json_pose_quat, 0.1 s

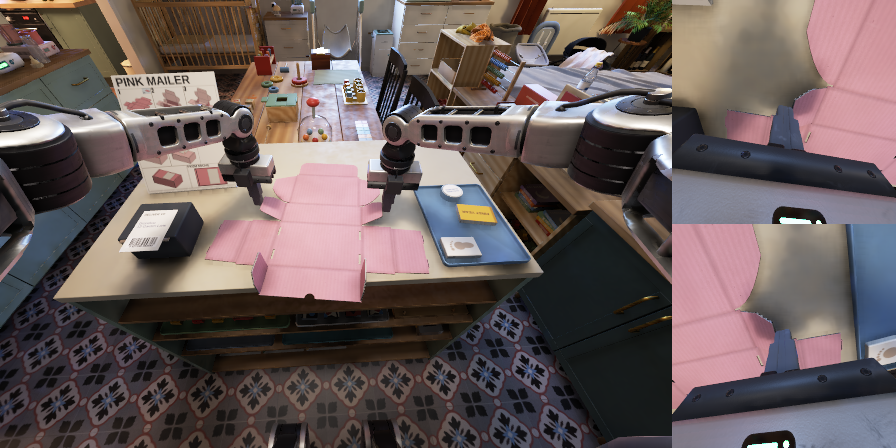R 547 -142 50, 0 -1 -100, -11 -99 1, 0. L 582 184 48, -1 1 -100, -10 -99 -1, 0. Base. Camera 118 -2 476, 66 -2 -75, -3 -100 0
{"right": {"position": [0.547, -0.142, 0.050], "rotation": [0.003, 0.998, -0.055, 0.000], "gripper": 0.000}, "left": {"position": [0.582, 0.184, 0.048], "rotation": [0.003, -0.999, 0.052, 0.003], "gripper": 0.000}, "base": [0.000, 0.000, 0.000]}

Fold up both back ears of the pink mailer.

{"right": {"position": [0.546, -0.158, 0.039], "rotation": [-0.024, 0.998, -0.055, 0.001]}, "left": {"position": [0.584, 0.199, 0.037], "rotation": [-0.024, -0.998, 0.052, 0.002]}}
